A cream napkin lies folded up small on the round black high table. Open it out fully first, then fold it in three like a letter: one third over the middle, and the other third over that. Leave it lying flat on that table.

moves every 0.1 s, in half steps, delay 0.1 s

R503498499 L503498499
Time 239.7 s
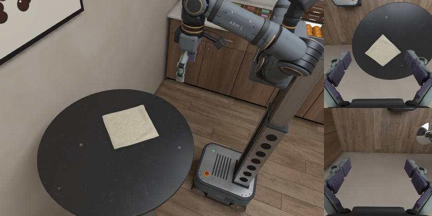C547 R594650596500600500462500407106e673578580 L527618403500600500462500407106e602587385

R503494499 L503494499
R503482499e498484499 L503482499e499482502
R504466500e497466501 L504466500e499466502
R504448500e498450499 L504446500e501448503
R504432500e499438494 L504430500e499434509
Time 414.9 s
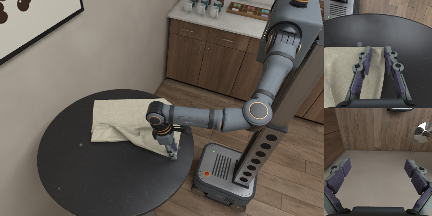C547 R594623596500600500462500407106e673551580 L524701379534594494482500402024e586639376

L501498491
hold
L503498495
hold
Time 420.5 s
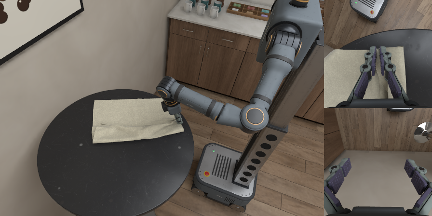C547 R594623596500600500462500407106e673551580 L531700421530595512515507401008e588649380

L502494508
L501494510
hold
hold
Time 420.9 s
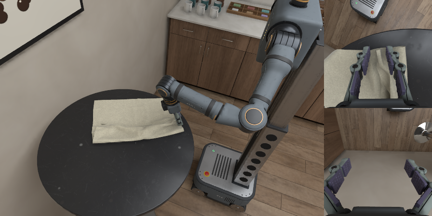C547 R594623596500600500462500407106e673551580 L531700422531595511515507401034e588650381

hold
hold
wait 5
L488478497507498500500
L470460491513496499492
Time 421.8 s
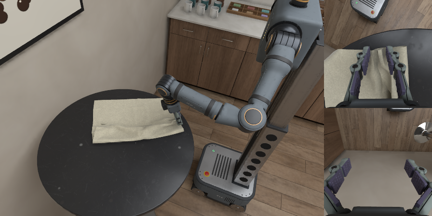C547 R594623596500600500462500407106e673551580 L531699423531594512515508401034e587650382

L449452477511494505500
L431458463506494513483
L421476449496494521500
L415490441487496527482
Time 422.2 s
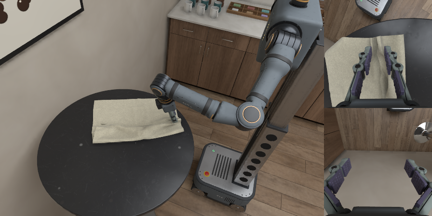C547 R594623596500600500462500407106e673551580 L523693419528595517517513402021e584648382

L411500436481496530500
L411506436477496533489
L412512437477494533500
L420518444478494531500
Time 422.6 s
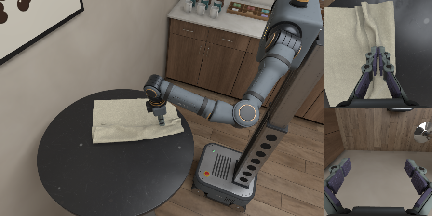C547 R594623596500600500462500407106e673551580 L510693410513599510518507402000e581648384

L438528456482494524500
L460536470486496517500
L479544484
L493544493
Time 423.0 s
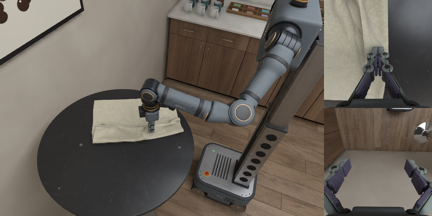C547 R594623596500600500462500407106e673551580 L500699403501600501520501402000e579651388

L501534498
L503518499
hold
hold
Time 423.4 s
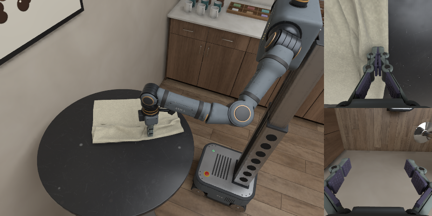C547 R594623596500600500462500407106e673551580 L499703403500600500520500402000e579653389

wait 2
L505502489500502500500
L507502478500506500500
L509502468500508500500
L509502463500508500500
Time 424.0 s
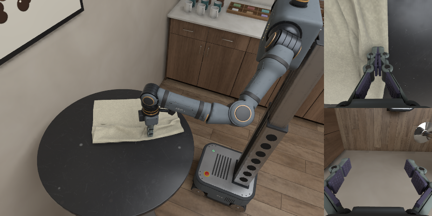C547 R594623596500600500462500407106e673551580 L499703402500600500519500402000e580652388

L509502460500508500500
L510502459500508500500
L510502459500508500500
L509502460500508500500
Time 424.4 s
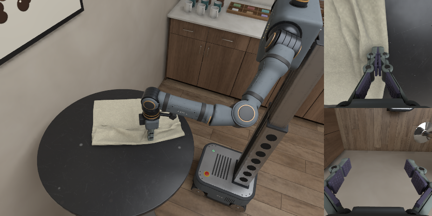C547 R594623596500600500462500407106e673551580 L500703397500600500515500401000e581649385

L507502471
hold
hold
hold
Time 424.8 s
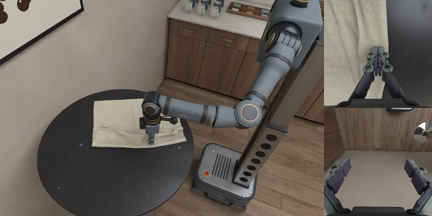C547 R594623596500600500462500407106e673551580 L501703392500600500512500401000e582647382

hold
L501474503500500500510
L497446512500500500512
L481430538
L466432564499498502518
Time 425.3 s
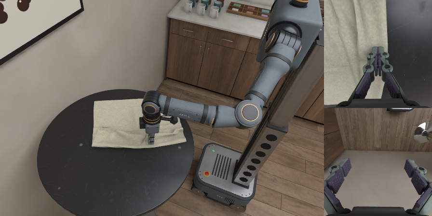C547 R594623596500600500462500407106e673551580 L501700392500600500512500401000e582646382

L453446589
L443458604499496502508
L438464612498496503500
L435466613500496504507
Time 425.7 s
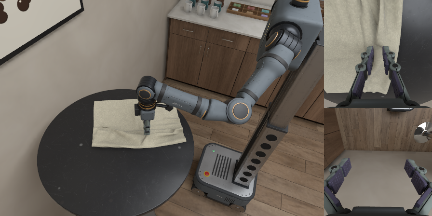C547 R594623596500600500462500407106e673551579 L493691404499600500513500401024e571652396

L435466613
L441468607500498504500
L458474580
hold
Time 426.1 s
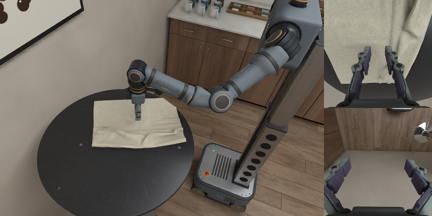C547 R594623596500600500462500407106e673551580 L483687421498600500515500401030e562653414

L492490521
hold
hold
hold
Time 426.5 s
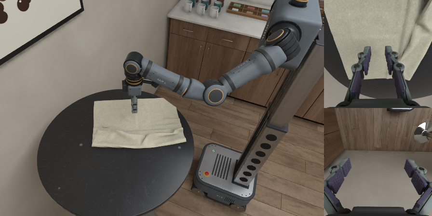C547 R594623596500600500462500407106e673551580 L481685425497600500515500401030e560652416

L530504476500502500503
L558508454501506498506
L584512432499508497500
L596512424499510497506
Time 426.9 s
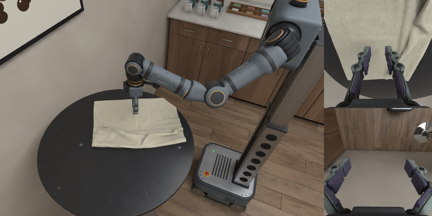C547 R594623597500600500462500407106e673551580 L485686422497600499514500401036e565654408

L601512420500512496500
L601514420500512496500
L597518427502512494500
L588524437502510494500
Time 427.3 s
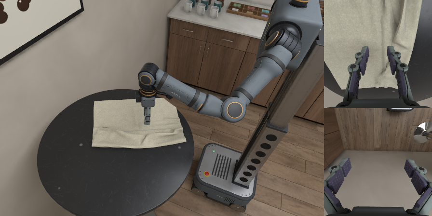C547 R594623596500600500462500407106e673551580 L497688411497600499509499400040e575652392

L570534454503508495500
L551544469502506497503
L533550481
L521552490
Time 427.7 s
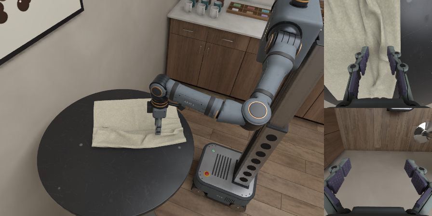C547 R594623596500600500462500407106e673551580 L509694402499600499504499400040e586636375

L513540494
hold
hold
L506500499500500500488
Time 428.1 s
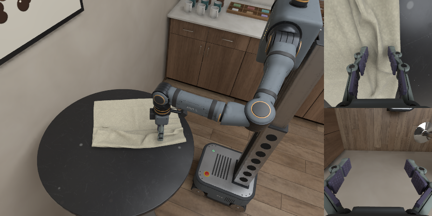C547 R594623596500600500462500407106e673551580 L510700401500600500503500400043e587638375

hold
hold
hold
hold
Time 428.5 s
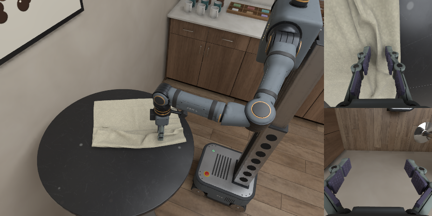C547 R594623596500600500462500407106e673551580 L511701401500600500503500400031e587638374

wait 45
L503496499500500500490
hold
hold
L504498500
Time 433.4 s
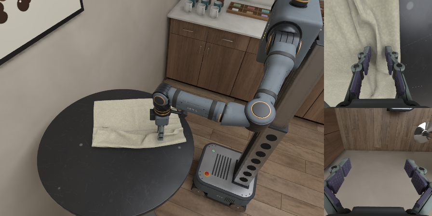C547 R594623596500600500462500407106e673551580 L510700401500600500503500400027e587638375

L504498500500500500496
hold
hold
hold
L503498499500500500492
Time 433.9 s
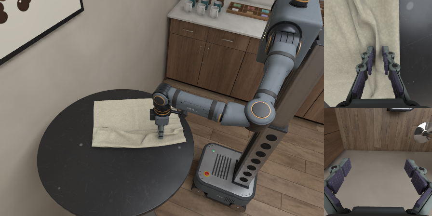C547 R594623596500600500462500407106e673551580 L511700401500600500503500400018e587638375

hold
hold
hold
L504498500
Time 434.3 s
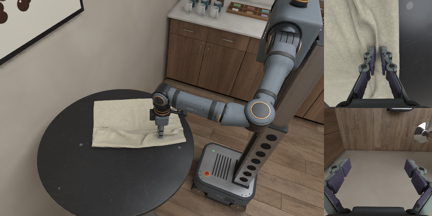C547 R594623596500600500462500407106e673551580 L510701401501600500503500400010e587638375

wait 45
L504498500499500502495
L504498500499500502495
L504500500500500500495
hold
hold
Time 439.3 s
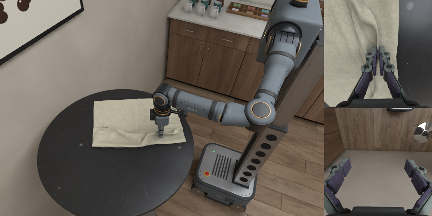C547 R594623596500600500462500407106e673551580 L511701401500600500503500400002e587638374

hold
hold
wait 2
L504478491500498493500
L504460483501498487500
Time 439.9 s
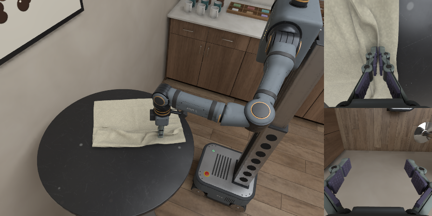C547 R594623596500600500462500407106e673551580 L511701401501600500503500400002e587638375

L505442477501496484500
L505434477501496484500
L505430484500494488500
L506430494
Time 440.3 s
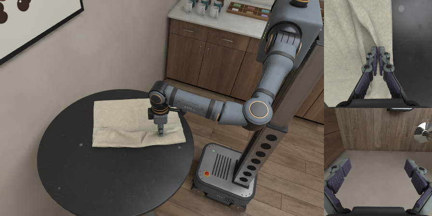C547 R594623596500600500462500407106e673551580 L511693398508600501505500400002e584637376

L505432508499494497500
L502438515
L501454517500496500500
hold
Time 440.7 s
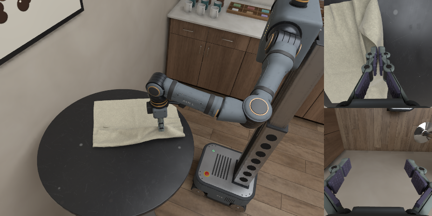C547 R594623596500600500462500407106e673551580 L511685398510599501508500400002e583635376

hold
hold
hold
hold
